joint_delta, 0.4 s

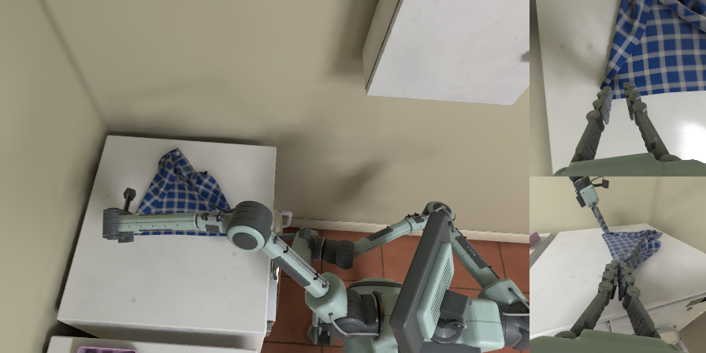R joints 72 -18 -85 106 -163 53 73, 290 435 925, 23 94 -25, 93 -29 -23, 2. L joints 153 40 103 69 42 66 93, 310 791 896, 35 5 -93, 16 -99 0, 23. Torso joints 250. Camera -124 434 2070, 47 0 -88, 6 -100 3

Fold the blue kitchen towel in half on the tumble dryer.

R502500502501502501499499 L510506502512501509422500 T499
